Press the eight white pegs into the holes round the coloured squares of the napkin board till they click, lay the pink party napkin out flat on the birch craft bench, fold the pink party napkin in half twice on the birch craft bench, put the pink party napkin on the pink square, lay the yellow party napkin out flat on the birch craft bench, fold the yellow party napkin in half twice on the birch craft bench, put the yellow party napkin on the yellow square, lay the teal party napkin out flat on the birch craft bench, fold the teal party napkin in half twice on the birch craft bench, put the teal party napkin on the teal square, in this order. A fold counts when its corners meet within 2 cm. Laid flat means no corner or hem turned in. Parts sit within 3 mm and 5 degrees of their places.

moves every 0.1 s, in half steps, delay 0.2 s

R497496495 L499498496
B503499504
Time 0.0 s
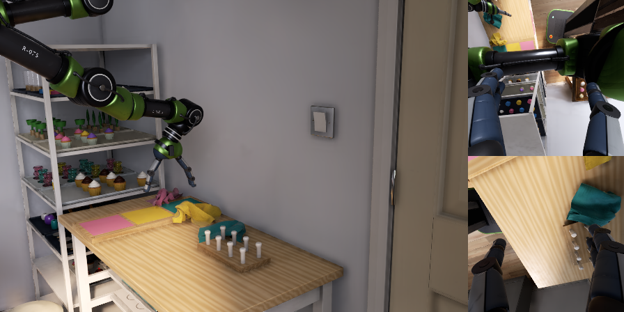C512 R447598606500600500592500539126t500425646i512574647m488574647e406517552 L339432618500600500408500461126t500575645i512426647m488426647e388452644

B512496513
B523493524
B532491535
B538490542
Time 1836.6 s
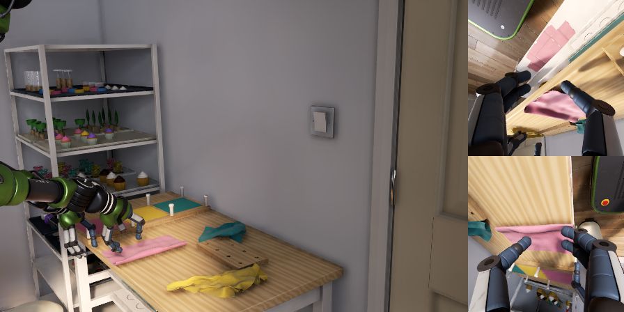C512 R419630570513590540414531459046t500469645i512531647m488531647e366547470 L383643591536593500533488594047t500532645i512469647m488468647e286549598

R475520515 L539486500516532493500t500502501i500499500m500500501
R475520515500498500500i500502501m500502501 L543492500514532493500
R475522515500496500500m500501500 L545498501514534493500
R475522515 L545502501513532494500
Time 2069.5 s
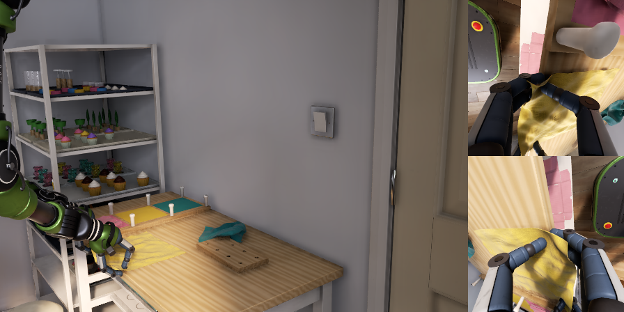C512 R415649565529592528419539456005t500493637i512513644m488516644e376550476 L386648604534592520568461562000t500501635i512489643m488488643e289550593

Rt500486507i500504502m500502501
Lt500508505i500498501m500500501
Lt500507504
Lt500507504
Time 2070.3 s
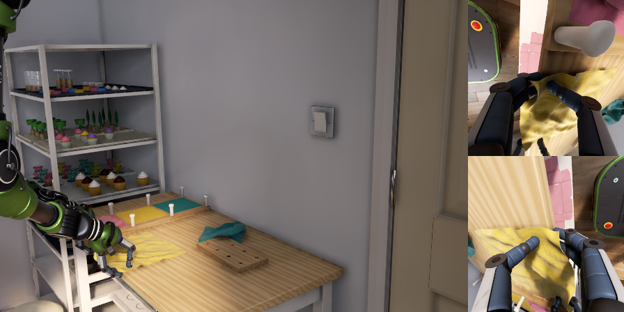C512 R415649565529591528419539456020t500481644i512518646m488519646e376550476 L386648604535592520568461562007t500510642i512486646m488485646e289550593

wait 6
Lm500501500
Rt500499501i500499500m500498500
R504506503500500500500t500503500i500496499m500495499 L504510503500500500500t500505503m500499500
R504506503500500498500 L504510503500500498500t500507503i500498500m500498500
R502506500503500496500 L502512502501500496500t500508503i500497500m500497500
R500508500503500495500 L502512500503500495500t500508502i500496500
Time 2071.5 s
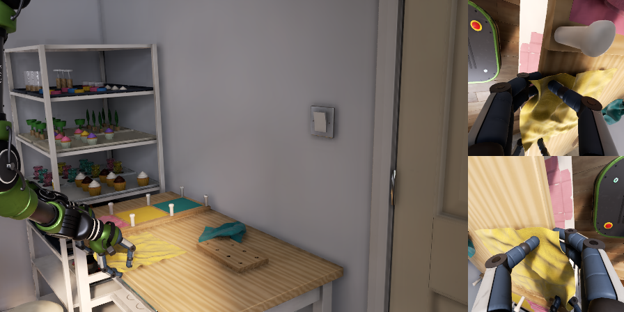C512 R415649565529591528419539456020t500481644i512518646m488519646e376550476 L386648604535591520568460562010t500512643i512485647m488484647e289550593

R500508500505500495500 L500512500504498493500t500507502
R500508500505500493500 L500510500504500493500t500506502
R500508498505500493500 L500510500504500493500t500505502
R500506498505502493500 L498508500505500493500
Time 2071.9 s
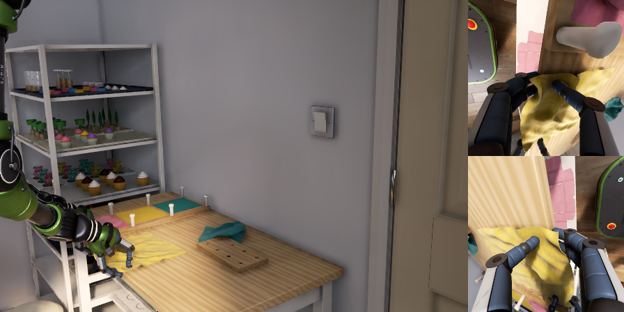C512 R415649565532590530421543456019t500481644i512517646m488518646e377550476 L386649603538590522566457561020t500518644i512481647m488481647e289550594

R498506498505502493500 L498508498505500493500
R498506498505502493500 L498506498505500493500
R498506498503500495500 L498506500503500495500t500500501
R500506498503500496500 L498506500503498495500t500498500
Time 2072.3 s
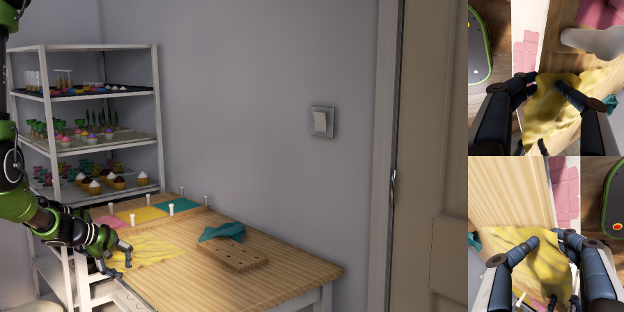C512 R415649565536587533423548458018t500481645i512516646m488517646e378550476 L386649603542587525564451559025t500523646i512481647m488481647e290550595

Rt500503499
R500504498500500498500 Lt500497500
Lt500496500
Lt500495499
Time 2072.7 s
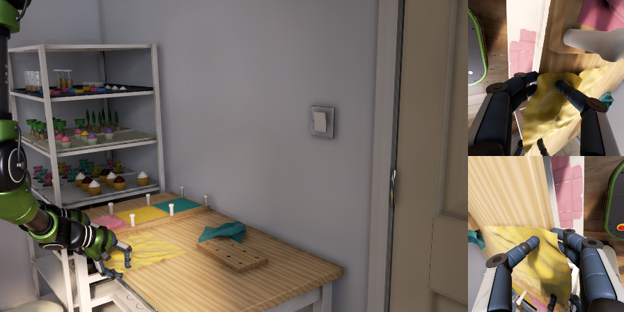C512 R414649565539585535424551459017t500481644i512515645m488516646e379550477 L385650603545585528562448558026t500524646i512481647m488481647e291550596

R502504500 Lt500495499
Lt500494499
Lt500494498
Lt500493498
hold
Lt500493498
hold
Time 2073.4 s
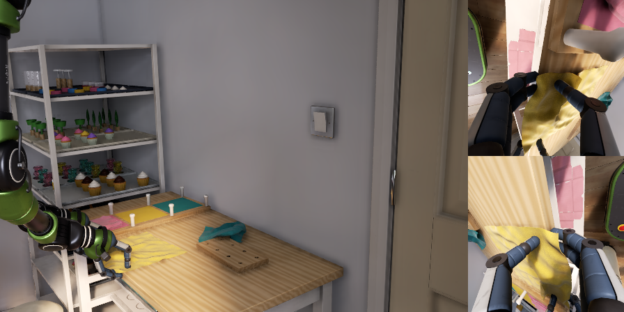C512 R414649565539585535425552459017t500482644i512515645m488516646e379550477 L385649603546584528562447558023t500521645i512481647m488481647e291551596

hold
L500502500497500504500t500493499
L500498500
L500492500497502505500
L500490500495502507500
L502486500495500507500t500497499
L504486499495500507500t500501500
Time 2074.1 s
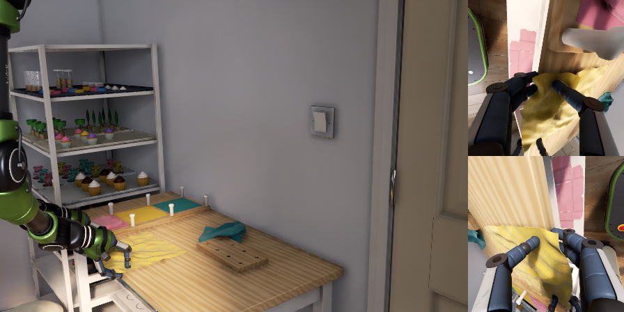C512 R414649565539585535425552459017t500482644i512515645m488516646e379550477 L385649603545585527563449559019t500517645i512481647m488481647e291550596

L504486499497500505500t500504501
L502490500497502505500t500505501
hold
hold
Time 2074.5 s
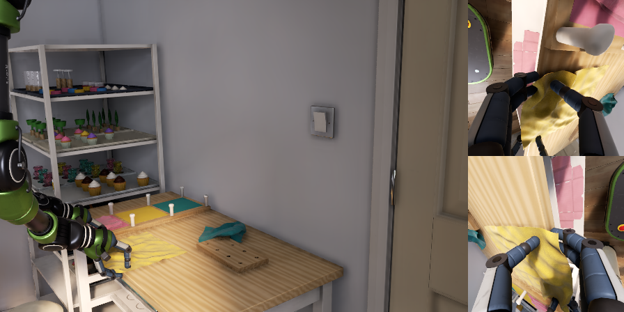C512 R414649565539585535425552459017t500482644i512515645m488516646e379550477 L386647603541588524565453560018t500516645i512481647m488481647e288550596

Lt500501500
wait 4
L502500500
hold
hold
hold
L498500498500498502500t500504500i500496500m500496500
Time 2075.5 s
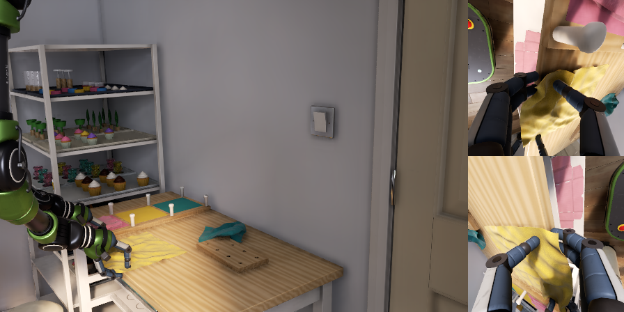C512 R414649565539585535425552459017t500482644i512515645m488516646e379550477 L386646603540589523566454560022t500520645i512481647m488481647e288550595

L495498497497498505500t500512500i500488500m500488500
L491498494494500509500i500489500
L489500494492500511500
L491498494492500511500
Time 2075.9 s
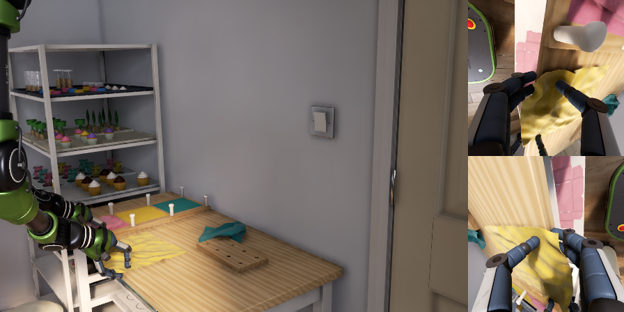C512 R414649565539585535425552459017t500482644i512515645m488516646e379550477 L385646603538589523566456561034t500526645i512475647m488475647e288550595

L493498495
L496498497497500505500
hold
hold
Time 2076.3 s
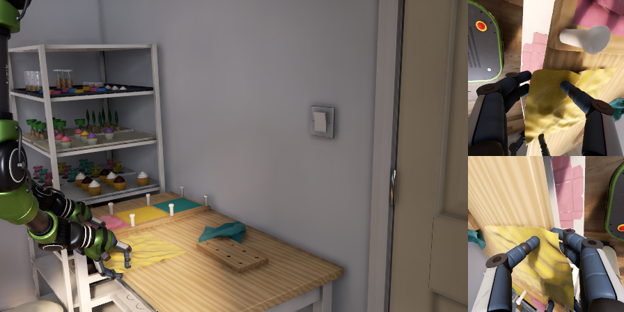C512 R414649565539585535425552459017t500482644i512515645m488516646e379550477 L384646602534592519568462562045t500532645i512469647m488469647e286549595

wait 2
L500502500
L500506500
L500510500500500498500
L500512500501500496500
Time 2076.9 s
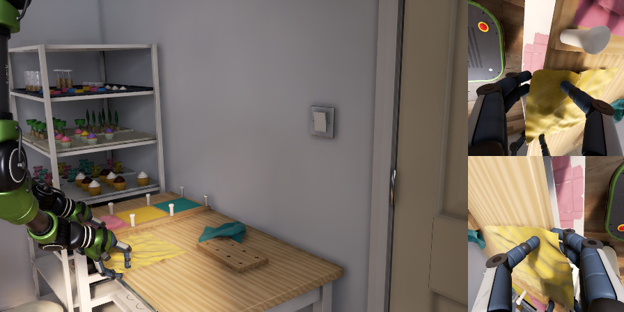C512 R414649565539585535425552459017t500482644i512515645m488516646e379550477 L384646602533593519569463563045t500532645i512469647m488469647e286549595

L502514500503500496500
L500514500503500496500
L500514500
L500512500
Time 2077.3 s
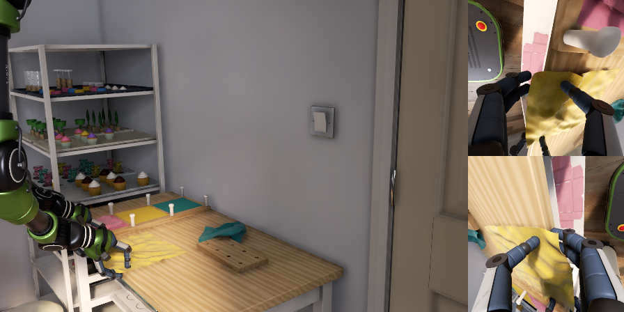C512 R414649565539585535425552459017t500482644i512515645m488516646e379550477 L384648602534592519568462562045t500532645i512469647m488469647e287549595

L500510500500500498500
hold
hold
L500502500
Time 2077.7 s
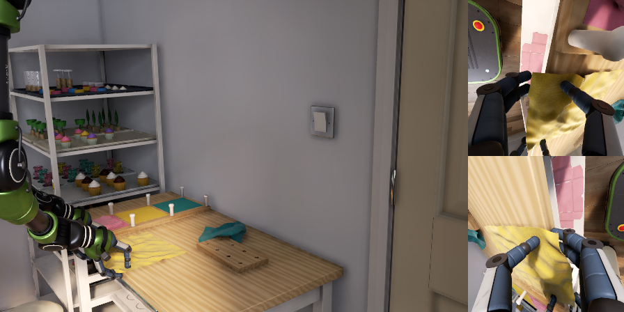C512 R414649565539585535425552459017t500482644i512515645m488516646e379550477 L384650602535591520568460562045t500532645i512469647m488469647e288550595

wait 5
L500504500
hold
hold
Lt500500501
L502502500
L504502503
L507504504t500499500
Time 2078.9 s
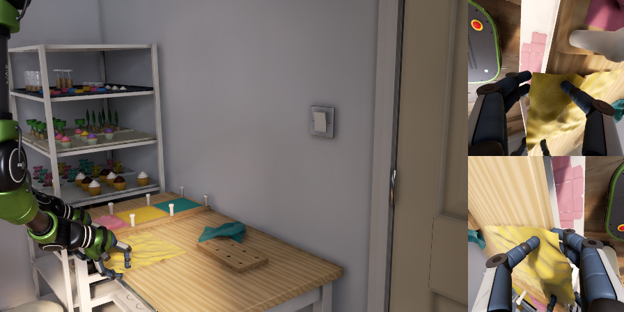C512 R414649565539585535425552459017t500482644i512515645m488516646e379550477 L384650602536591521567459562046t500533646i512469647m488469647e289550595

L509504506
L509502506
L509502506
L509502506
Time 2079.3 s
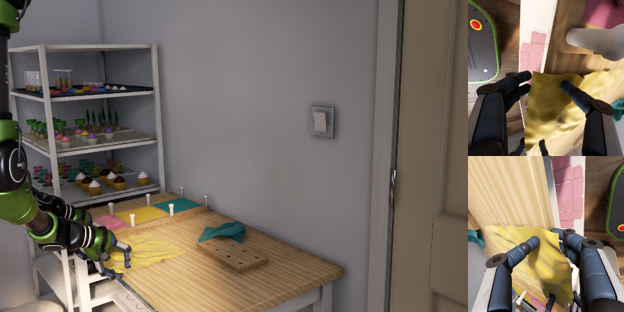C512 R414649565539585535425552459017t500482644i512515645m488516646e379550477 L385650602536591521567459562045t500532646i512469647m488469647e289550595

L511502506
L511502506
L511504506500502502500
L509502506
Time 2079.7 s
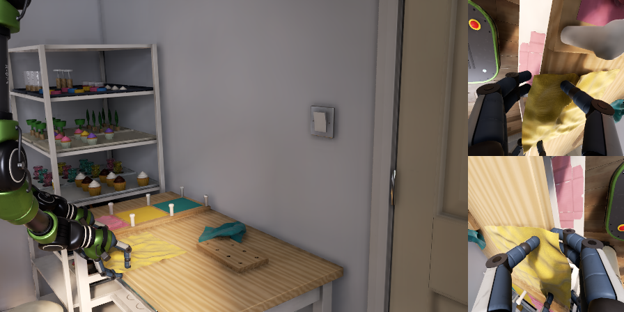C512 R414649565539585535425552459017t500482644i512515645m488516646e379550477 L386650603536591521567460562045t500532646i512469647m488469647e290550594

L509502506
L507502505
L507504504
hold
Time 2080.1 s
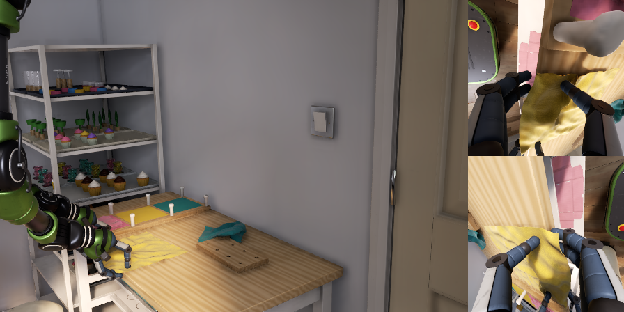C512 R414649565539585535425552459017t500482644i512515645m488516646e379550477 L388650604536591520568460561045t500532646i512469647m488469647e291551593

hold
hold
L500502502t500495500i500505500m500505500
L500502502500500500500
L498502502500500498500t500497499i500502499m500502499
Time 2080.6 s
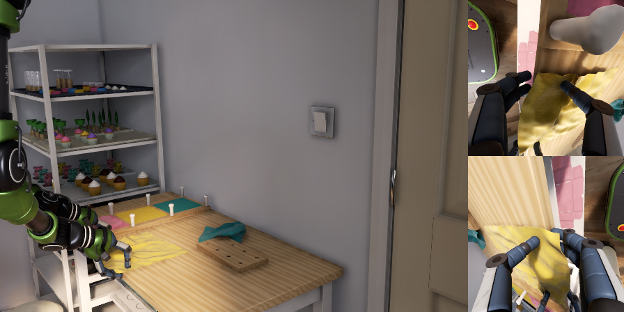C512 R414649565539585535425552459017t500482644i512515645m488516646e379550477 L388650604536591521568460561045t500532646i512469647m488469647e291551592

L496504501t500482495i500512497m500512497
L494504499503498496500t500471489i500521493m500521493
L492504498503498496500t500470488i500522493m500522493
Lt500480493i500516495m500518495
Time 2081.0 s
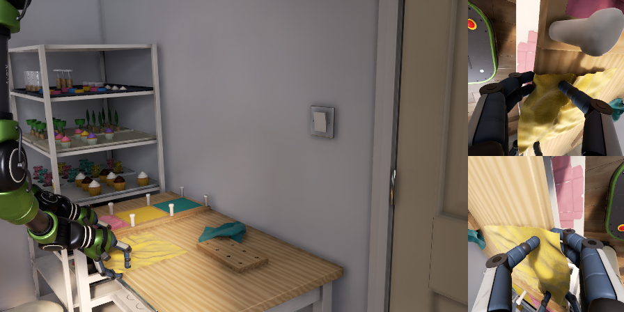C512 R414649565539585535425552459017t500482644i512515645m488516646e379550477 L388649605537590521567458561033t500526644i512476645m488475646e291551593

L497506504500500498500t500493499i500510497m500512497
Ri500499500 L499504504t500503504i500505499m500507499
Lt500506505i500502501m500504500
Lt500509506i500499502m500501501
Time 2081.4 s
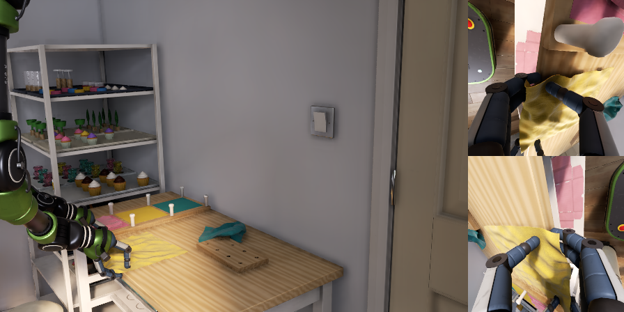C512 R414649565539585535425552460016t500482644i512515645m488516646e379550477 L387649604539589523566456561008t500508638i512484644m488482645e290550594

L503506505500498500500t500508505i500500501m500502500
Rm500498500 L503506505i500500501m500501501
Lt500504502i500500501m500501500
hold
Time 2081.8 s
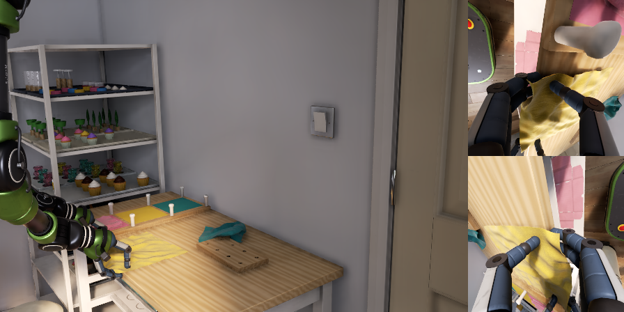C512 R414649565539585535425552459016t500482644i512514646m488516646e379550477 L387649604539589523566455561015t500515643i512483645m488482646e290550594

Lm500501500
Lt500502501i500500499
Li500500499
hold
L502504502502500500500t500497500i500503500m500505499
L500504502502500498500
L500504500503500496500
L498504500503500495500i500503499
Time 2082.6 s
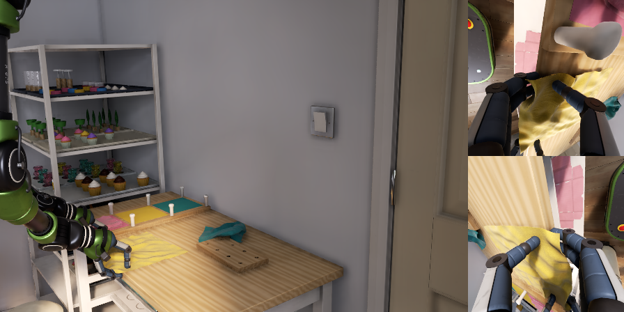C512 R414649565539585535425552459016t500482644i512514646m488516646e379550477 L387649604539589523566455561020t500518644i512481646m488480646e290550594

L498504498505500493500i500503499
L498504498505500493500t500496499i500503499
L498502498505500493500
L496502497505500493500m500504499
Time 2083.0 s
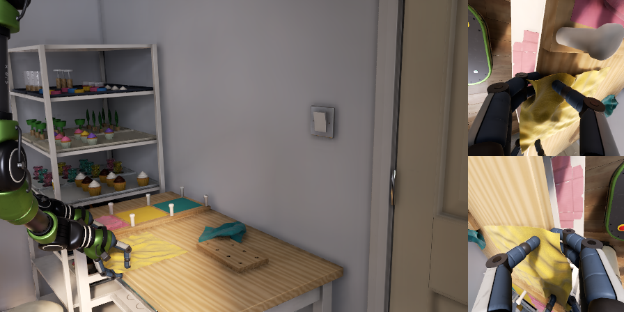C512 R414649565539585535425552459016t500482644i512514646m488516646e379550477 L386649604542587525564452560018t500518645i512483646m488482646e290550595

L496504497505498493500
L496504497505500493500t500499500
L498504498505500493500m500501500
L498502498t500500501i500499500
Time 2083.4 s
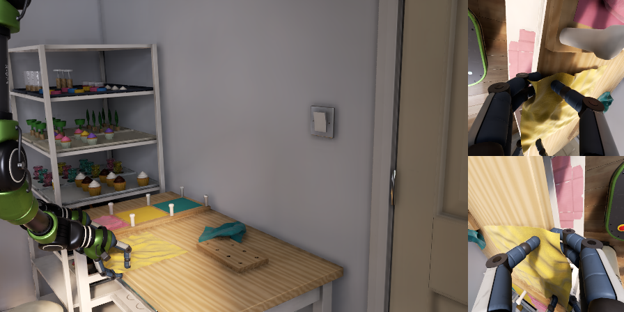C512 R414649565539585535425552459016t500482644i512514646m488516646e379550477 L386649603546584528562447558015t500516644i512485646m488483646e291551596

hold
L500502500t500501500i500499501
hold
L500504500500500500500
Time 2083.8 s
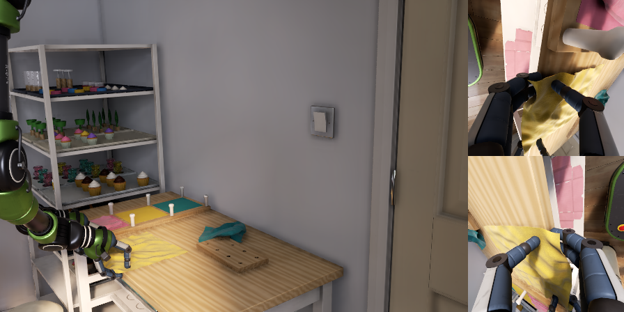C512 R414649565539585535425552459016t500482644i512515646m488516646e379550477 L386649603548582530560444557016t500517645i512484645m488484646e292551597

hold
Lm500499500
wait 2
R502502500 L500500500i500499500
R500500498t500500501i500501500m500501500 L498498500t500501500i500498500m500499500
R498498498500502502500t500498502i500504501m500503501 L498498502498500502500t500503501i500497501m500497501
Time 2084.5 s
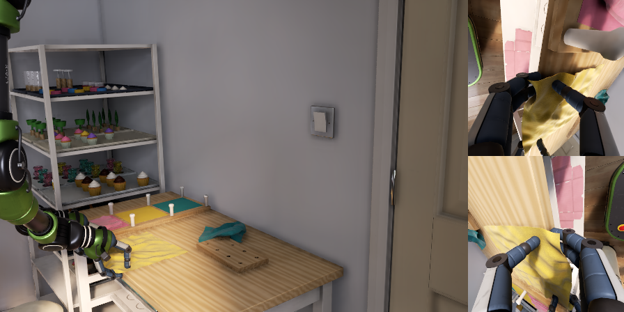C512 R414649565539585535425552459016t500482644i512515646m488516646e379550477 L385649603549582531560443556017t500518645i512484646m488483646e293551597

R498494498t500496502i500506501m500504501 L495496503t500503501i500496500m500496501
R496492497 L496494501497500504500t500503501
R496490499 L494494501m500498500
R495490497t500499500 L494492501
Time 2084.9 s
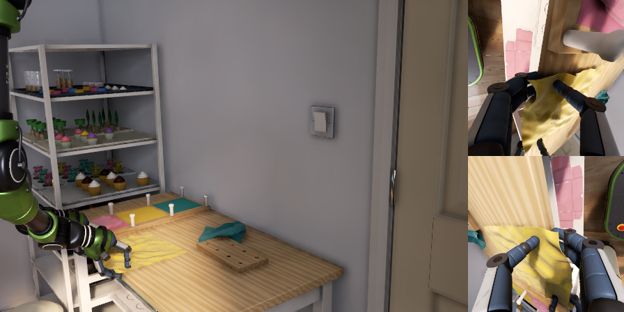C512 R414649564539585535424551460020t500480645i512517646m488518647e379550476 L385649603548582530560444557022t500520645i512481647m488481647e292551597

R496490499 L494492501
R496490497 L496490501
R498490498 L496490501
R498490498 L496488501
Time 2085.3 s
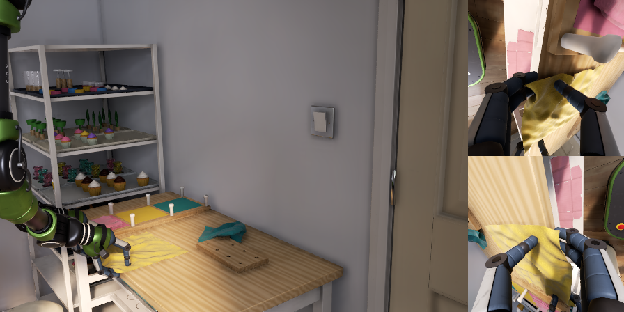C512 R414647564539586534424551460025t500478646i512520647m488520647e380550475 L384648604547583529561445557025t500522646i512479646m488479647e290550597

R498490500 L496488501
R498490500 L496490501
R498492500 L496490501
R498492500 L498492500
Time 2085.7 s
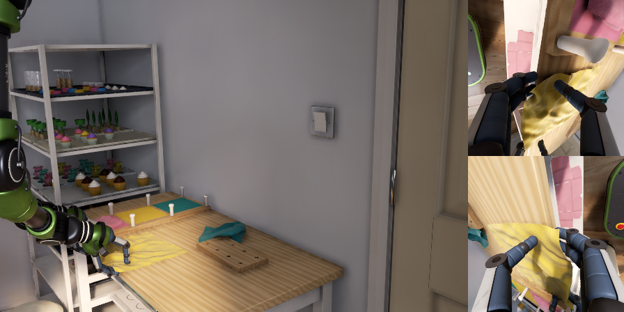C512 R413646564539586534424551460025t500478646i512520647m488520647e380549474 L384646604547583529561446557025t500522646i512479646m488479647e288549598

R498494500 L498492500
hold
hold
hold
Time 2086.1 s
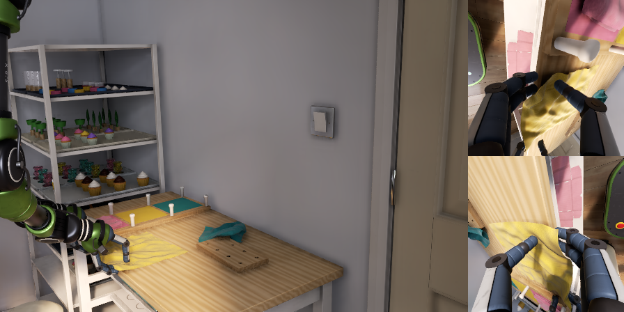C512 R413644564539586534424551460025t500478646i512520647m488520647e380549473 L383645604547583529561445557025t500522646i512479646m488479647e287549598

hold
Rt500506500i500495500m500494500
hold
Rt500506500i500495500
Rt500506500i500495500m500494500
